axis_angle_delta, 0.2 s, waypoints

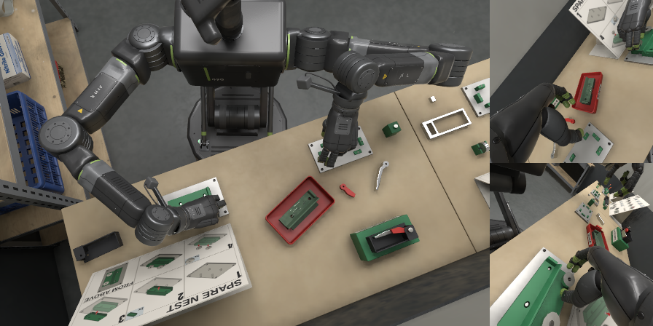R 483 -67 59, -1 0 -100, -40 92 1, 42, tips 15 18 124, 24 75 125, 7 76 126, -10 40 66, -21 40 59. L 331 246 192, 0 0 -100, -100 7 0, 52, tips 15 -13 124, 23 -80 125, 6 -81 125, -10 -41 66, -21 -39 59. Base. Camera 574 45 1009, -23 0 -97, -1 100 0

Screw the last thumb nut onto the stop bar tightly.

right position: 0.0 0.1 0.0; rotation: 0.00 -0.02 1.00 26.0; thumb: 0.0 -0.1 0.0; middle: 0.0 0.1 0.0; ring: 0.0 0.0 0.0; little: 0.0 0.0 -0.1
left position: -0.1 0.0 0.0; gripper: 5.2; thumb: 0.0 0.1 0.0; index: 0.0 0.0 0.0; middle: 0.0 0.0 0.0; ring: 0.0 0.0 0.0; little: 0.0 0.0 0.0
base: 0.0 0.0 0.0
